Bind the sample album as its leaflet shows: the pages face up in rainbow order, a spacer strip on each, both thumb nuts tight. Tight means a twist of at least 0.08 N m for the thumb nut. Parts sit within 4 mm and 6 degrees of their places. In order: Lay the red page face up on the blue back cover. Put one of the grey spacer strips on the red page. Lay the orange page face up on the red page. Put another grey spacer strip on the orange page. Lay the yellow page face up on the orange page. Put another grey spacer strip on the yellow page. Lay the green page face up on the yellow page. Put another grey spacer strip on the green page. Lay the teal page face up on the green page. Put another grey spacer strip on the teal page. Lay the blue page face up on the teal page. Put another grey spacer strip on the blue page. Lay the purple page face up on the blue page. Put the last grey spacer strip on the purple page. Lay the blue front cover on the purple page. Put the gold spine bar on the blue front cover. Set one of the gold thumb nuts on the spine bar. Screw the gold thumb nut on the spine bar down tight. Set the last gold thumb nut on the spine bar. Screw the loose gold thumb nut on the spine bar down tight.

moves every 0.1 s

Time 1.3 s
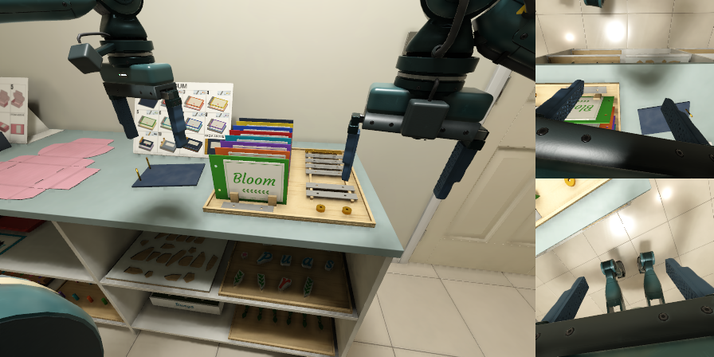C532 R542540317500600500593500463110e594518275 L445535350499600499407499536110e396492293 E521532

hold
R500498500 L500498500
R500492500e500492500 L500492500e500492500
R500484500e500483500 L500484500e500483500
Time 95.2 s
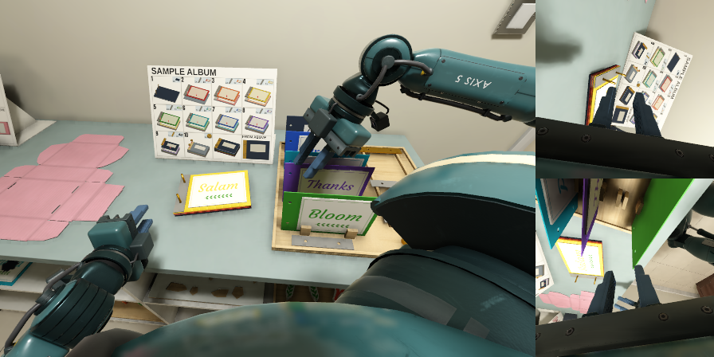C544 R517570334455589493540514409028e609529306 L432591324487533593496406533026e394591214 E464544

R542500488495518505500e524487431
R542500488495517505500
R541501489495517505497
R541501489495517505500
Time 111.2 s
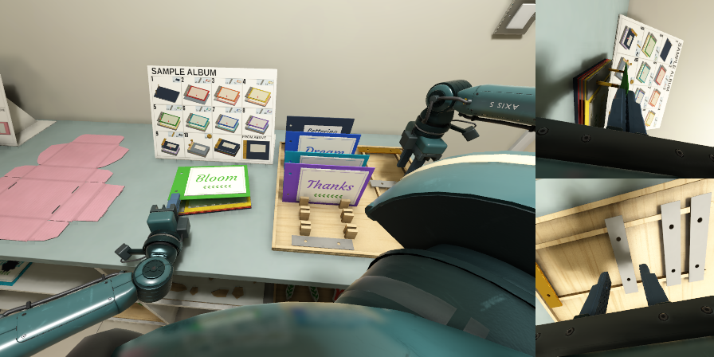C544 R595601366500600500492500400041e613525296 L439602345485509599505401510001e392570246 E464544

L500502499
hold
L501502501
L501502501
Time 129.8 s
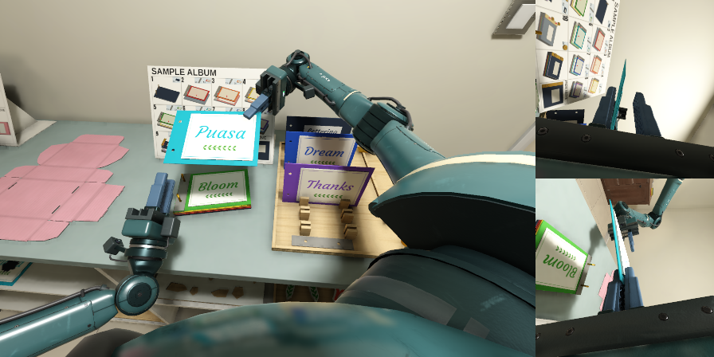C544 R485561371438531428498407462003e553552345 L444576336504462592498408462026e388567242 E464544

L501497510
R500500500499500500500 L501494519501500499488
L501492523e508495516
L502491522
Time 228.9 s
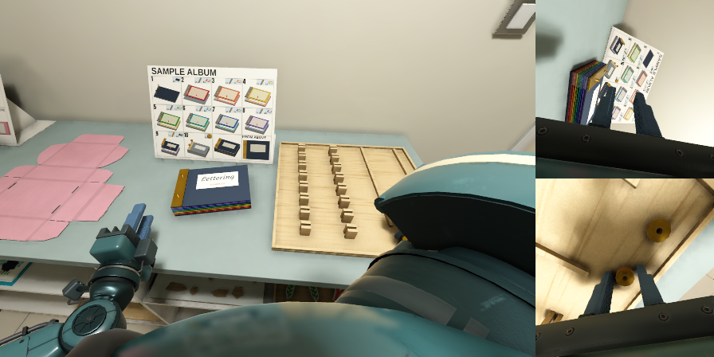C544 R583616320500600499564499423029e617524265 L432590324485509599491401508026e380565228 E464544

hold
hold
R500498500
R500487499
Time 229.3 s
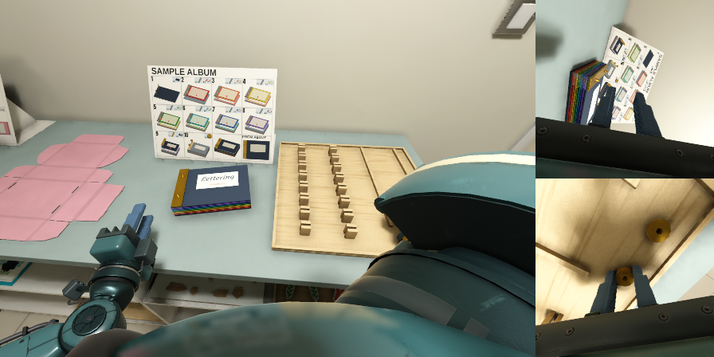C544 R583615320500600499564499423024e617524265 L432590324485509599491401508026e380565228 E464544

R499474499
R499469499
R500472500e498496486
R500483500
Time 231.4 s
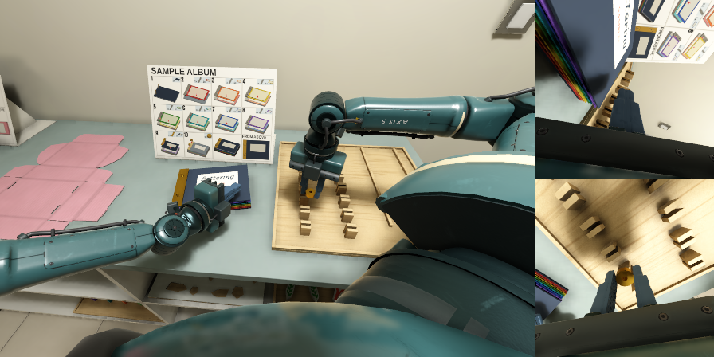C544 R522599346500600499591499459024e594538326 L479601352548527583509404526000e402550265 E464544

R448499517501490500500 L504517505500501500500
R448499517501490501500 L502511502
R447499517500490501500 L500505500
R448500517500490500500
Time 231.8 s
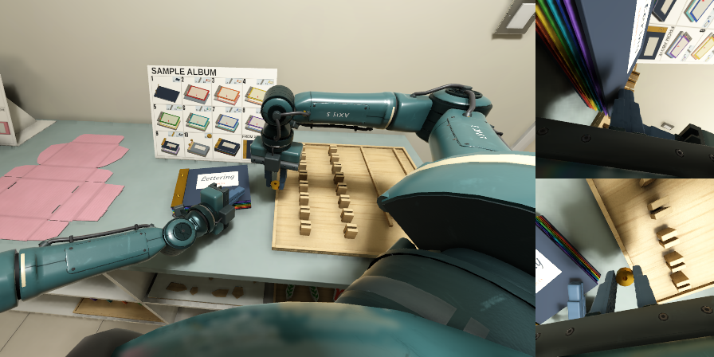C544 R500599353500600499596499473024e574543340 L480606354549527583509404526000e404555265 E464544

R449499517501490500500
R450499516501490501500e450501514
R450500517500490501500e449498511
R449501517500489500500
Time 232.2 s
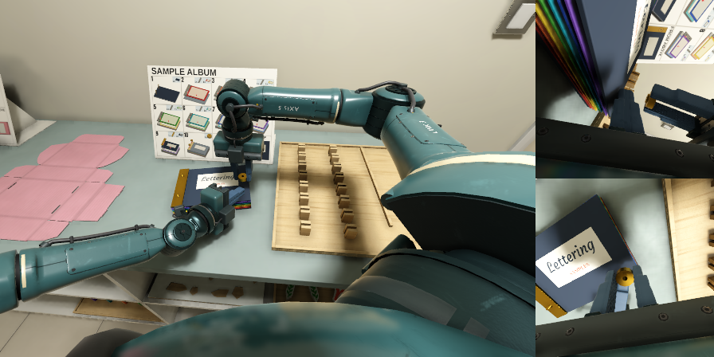C544 R478598360500600499599499487024e552544347 L480606354549527583509404526000e404555265 E464544

R449501517501489500500
R449501516501490501500
R449502517501490501500
R449502517501490500500
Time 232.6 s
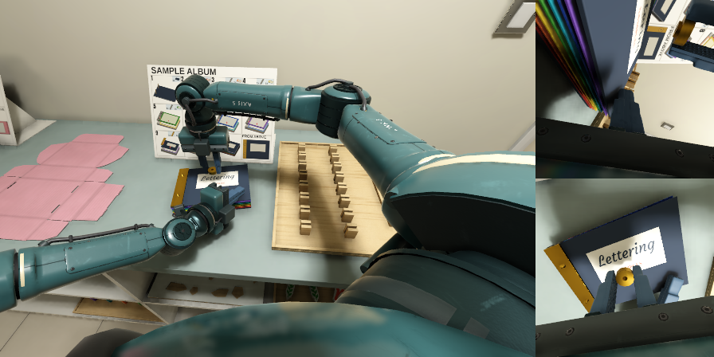C544 R457599367500600499600500502024e529544347 L480605354549527583509404526000e404555265 E464544

R451504517501490500500
R455507517501491501500
R462509516501493501500
R470509513501495501500
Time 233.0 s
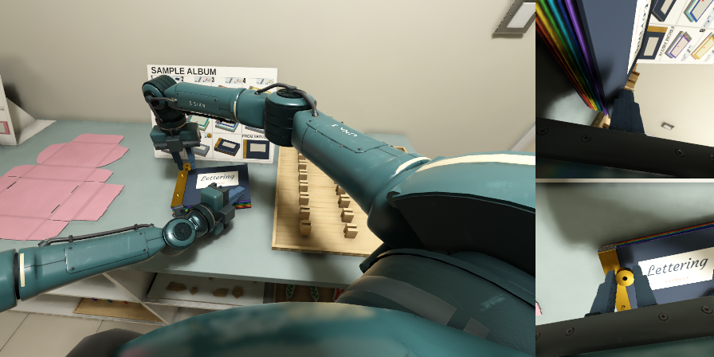C544 R438601373501600499599499515024e504543338 L480605354549527583509404526000e404555265 E464544

R482506508501497501500
hold
hold
R501501501500500500500
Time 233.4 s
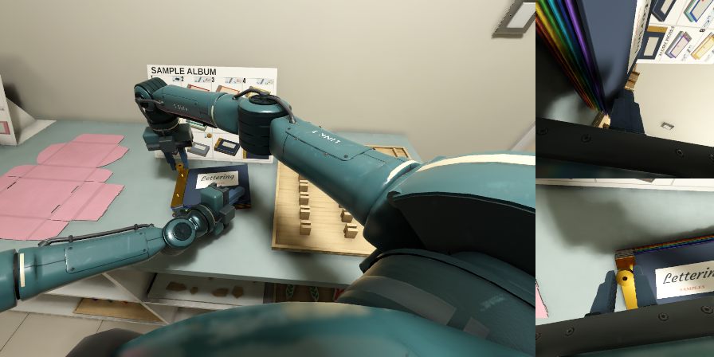C544 R433603375500600500598500518024e496543333 L480605354549527583509404526000e404555265 E464544

R500501501
hold
hold
R501499492
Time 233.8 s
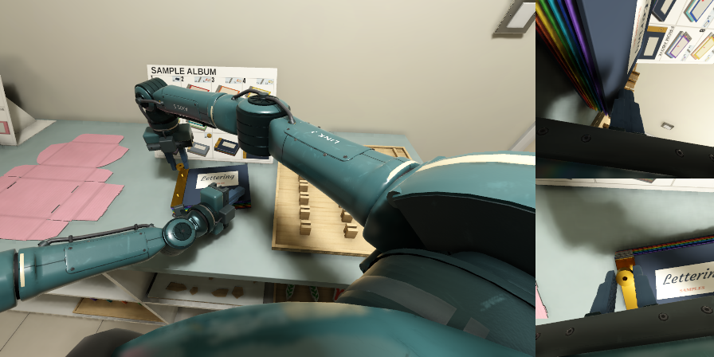C544 R433603376500600500598500518024e495543333 L480605354549527583509404526000e404555265 E464544

R502500486
R503501489
R502502496
R501503500
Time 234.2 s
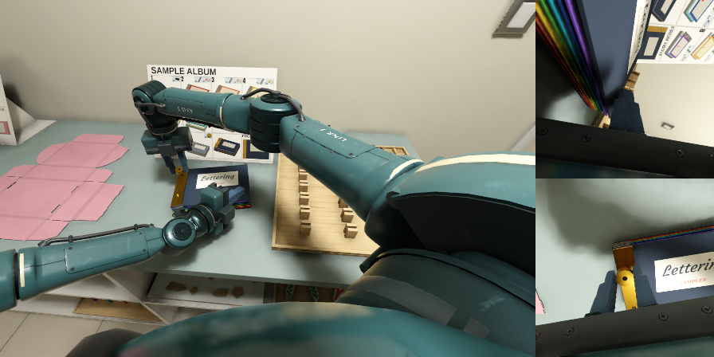C544 R434603371500600500598500518024e500544336 L480605354549527583509404526000e404555265 E464544

hold
R500502500
R500501499
R501501499
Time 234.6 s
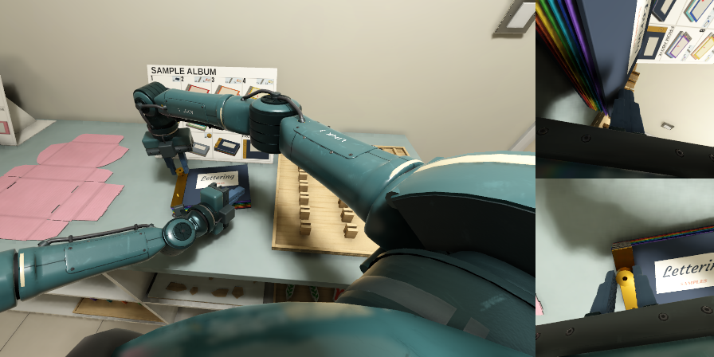C544 R434604371500600500598500518024e501544336 L480605354549527583509404526000e404555265 E464544

R502501501
hold
R500501501
R499501501
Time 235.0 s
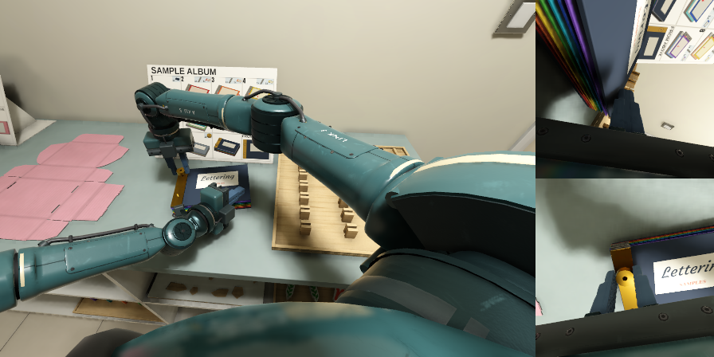C544 R434604372500600500598500518024e501545337 L480605354549527583509404526000e404555265 E464544

R499502500
hold
R500502500
hold
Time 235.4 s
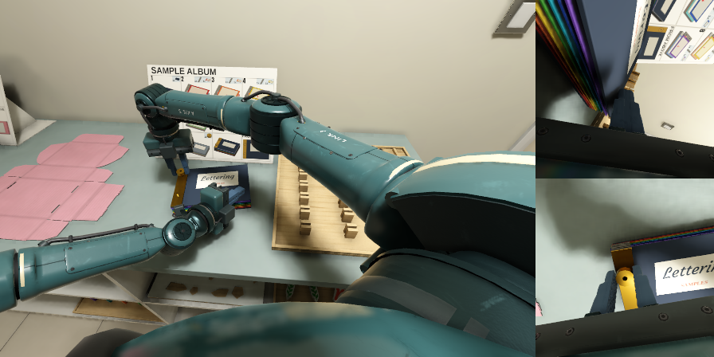C544 R434605372500600500598500518024e501545336 L480605354549527583509404526000e404555265 E464544

R501502500
hold
hold
hold
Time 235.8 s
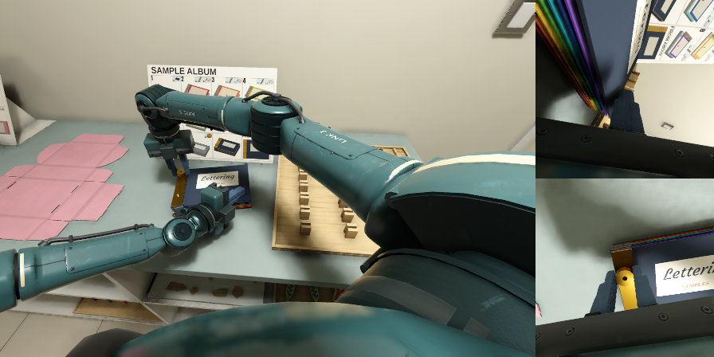C544 R434605372500600500598500518024e501545336 L480605354549527583509404526000e404555265 E464544

R500500500500522500500
R500500500500543500500
R500500500500553500500
R500500500500553500500
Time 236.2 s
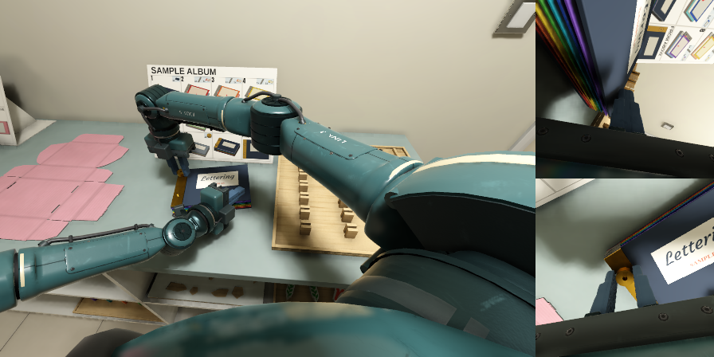C544 R435605371500600500595500469024e501545336 L480605354549527583509404526000e404555265 E464544

R499500501500553500500
R499500501500554500500
R499500501500554500500
R499500501500553500500
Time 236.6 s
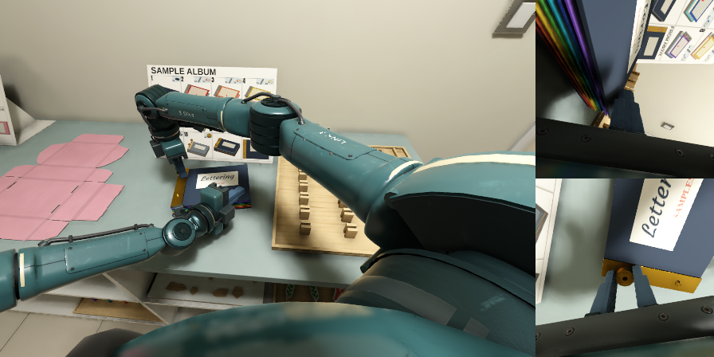C544 R435605371500600500546500411024e500546336 L480605354549527583509404526000e404555265 E464544

R499500501500553501500
R499500501500554501500
R499500501500554500500
R499500501500554500500
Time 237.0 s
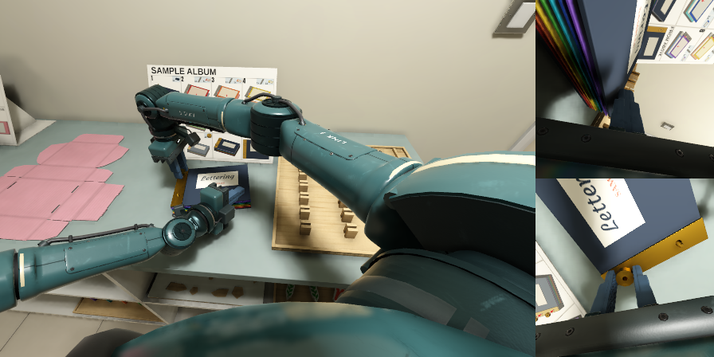C544 R435605370500600500471500404024e500546336 L480605354549527583509404526000e404555265 E464544

R499500501500554500500
R499500501500554500500
R499500501501554500500
R500500502501553500500
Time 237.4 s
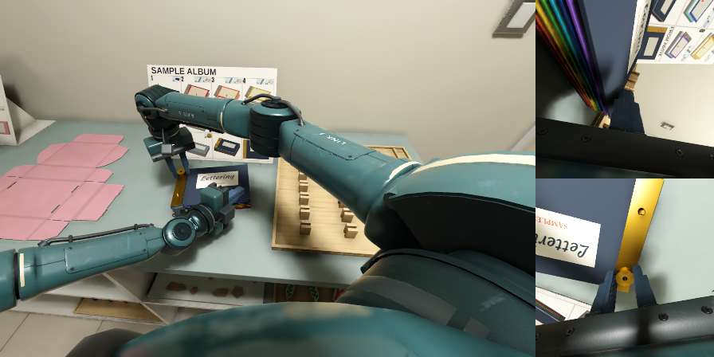C544 R434605369500600500412500453024e500546336 L480605354549527583509404526000e404555265 E464544

R500500502500553501500
R500500502500554500500
R501500502500554500500
R501499501501554500500
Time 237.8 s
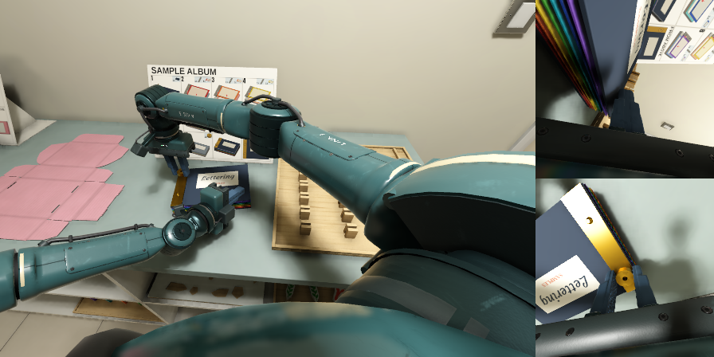C544 R433605370500600500404500527024e501547336 L480605354549527583509404526000e404555265 E464544

R501499501500554500500
R501499501500554500500
R501499501500554500500
R501499501500554500500e498504499
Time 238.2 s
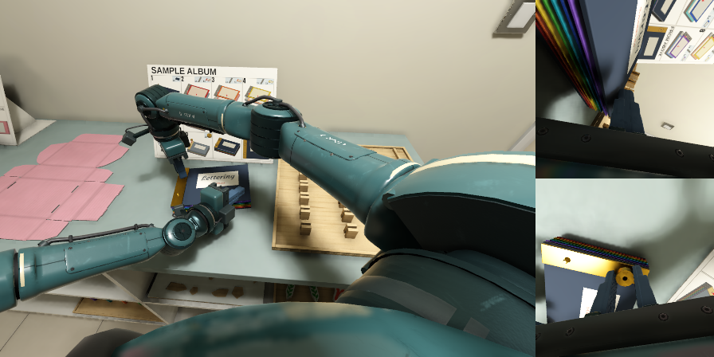C544 R433605371500600500451499587024e501547336 L480605354549527583509404526000e404555265 E464544

R501499500500553499500
R501499500500550500500
R501499500500532500500
hold
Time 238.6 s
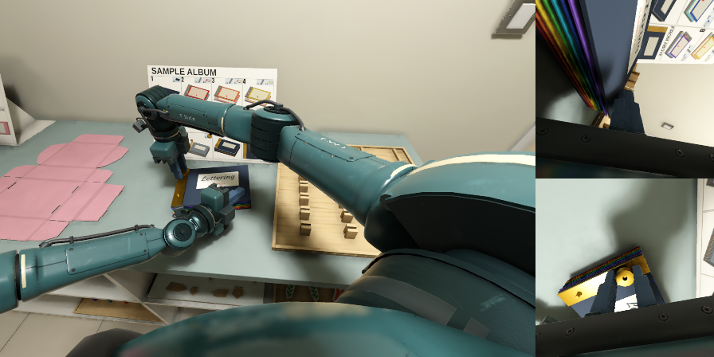C544 R433606371500600501514499599024e500549335 L480606354549527583509404526000e404555265 E464544

R501499500500502499500
hold
hold
R501499500500500500514
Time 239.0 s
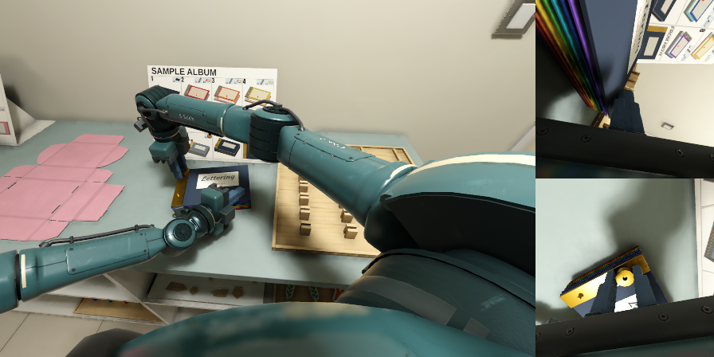C544 R433606371500600501516499599024e500549335 L480606354549527583509404526000e404555265 E464544

R501499500500500500508
hold
hold
R500501500500496500500
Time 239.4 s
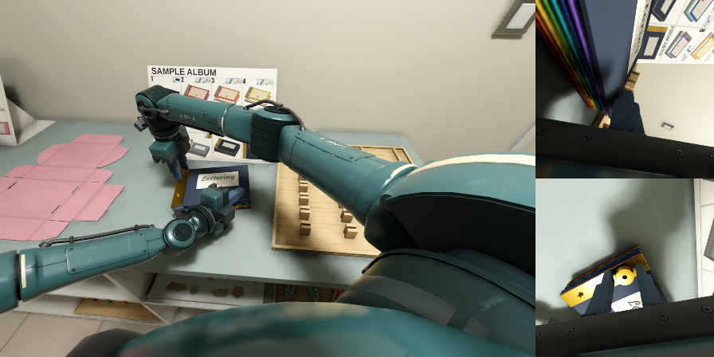C544 R433606371500600501516499599032e500549335 L480606354549527583509404526000e404555265 E464544

R500501500500478500500
R501501500500458499500
R501500500500448499500
R500500500500446500500
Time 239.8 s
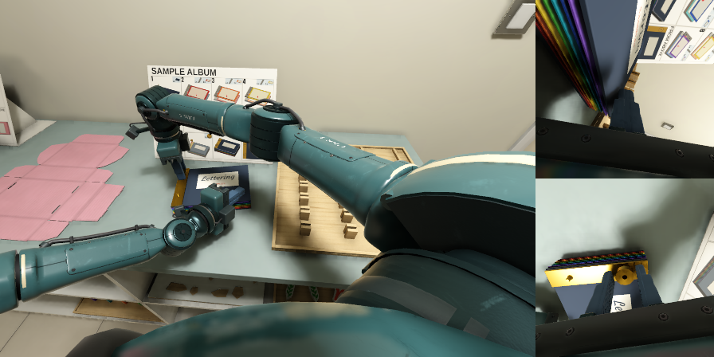C544 R433606371501600501467500594032e500548335 L480606354549527583509404526000e404555265 E464544

R499500500500446500500
R500500501500446500500
R500500500500446500500
R500499500500446500500
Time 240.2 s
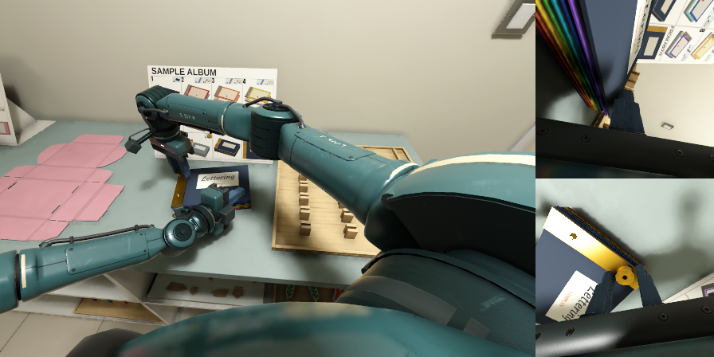C544 R433606370500600501410500544032e501548336 L480606354549527583509404526000e404555265 E464544

R499499500500446500500
R499500501500446500500
R500501500500446500500
R500500500500446500500
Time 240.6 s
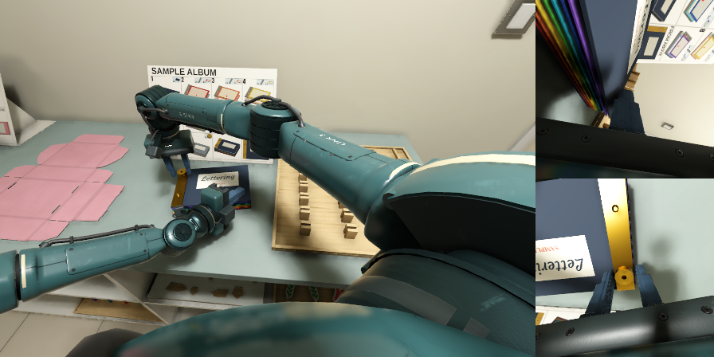C544 R434606370500600500405500467032e500547336 L480606354549527583509404526000e404555265 E464544

R500500500500446500500
R500500500500446500500
R500501500500446500500
R500501500500446500500
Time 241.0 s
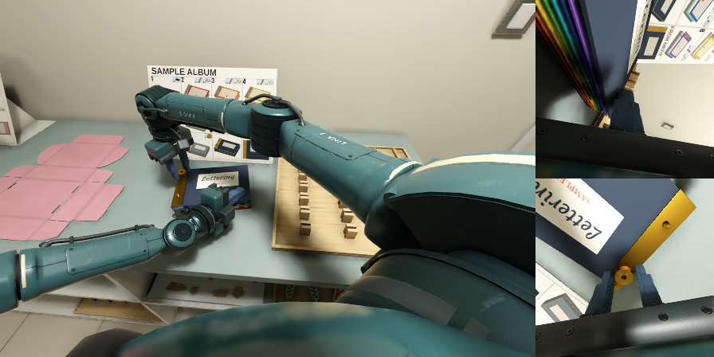C544 R435606370499600500456500410032e501546336 L480606354549527583509404526000e404555265 E464544

R500500500500446500500
R500499501500446500500
R500500501500446500500
R500501500500446500500
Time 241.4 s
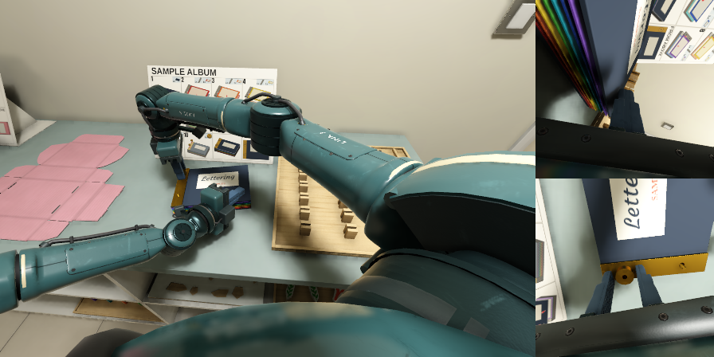C544 R435606371500600500532500405032e501546336 L480606354549527583509404526000e404555265 E464544

R500500500500446500500
R501500501500446500500
R500500500500446500500
R500501500500445500500
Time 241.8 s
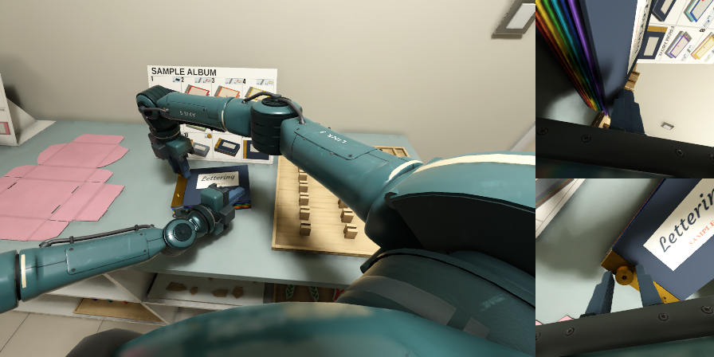C544 R435606371500600500590500456032e501545336 L480606354549527583509404526000e404555265 E464544

R500500500500446500500
R500500500500446499500
R500500500500446499500
R500501500500449500500
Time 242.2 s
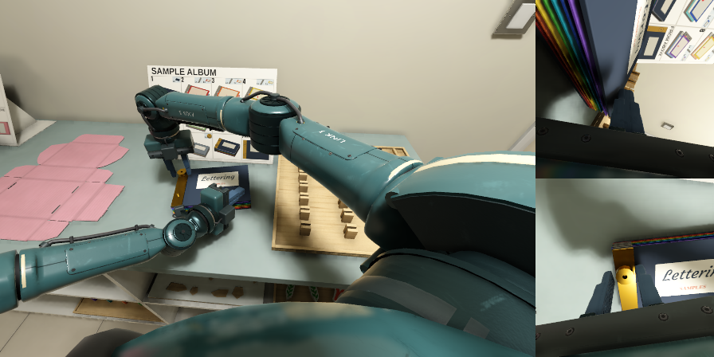C544 R434606372501600500594499533032e500545336 L480606354549527583509404526000e404555265 E464544

R500500500500468500500
R500500500500488500500
R500500500
hold
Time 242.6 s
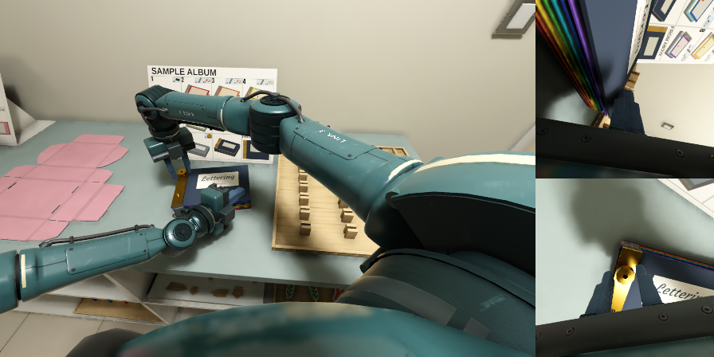C544 R434606372500600500581500558032e501545336 L480606354549527583509404526000e404555265 E464544

R500501500500500500482
R500501500
hold
hold
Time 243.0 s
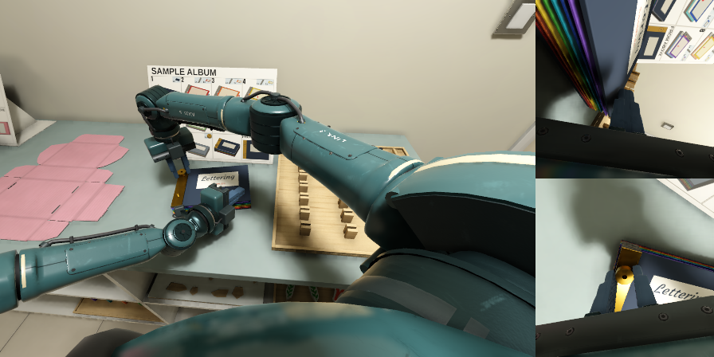C544 R434606372500600500581500558024e501545336 L480606354549527583509404526000e404555265 E464544

R500500500500504500500
R500500500500522500500
R500500500500541500500
R500500500500552500500
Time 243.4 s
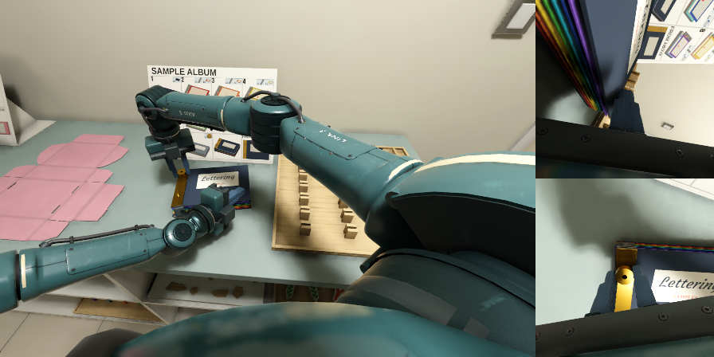C544 R434606372500600500595500531024e501545336 L480606354549527583509404526000e404555265 E464544

R500500500500554500500
R500500500500554500500
R500500500500554500500
R500500500500554500500
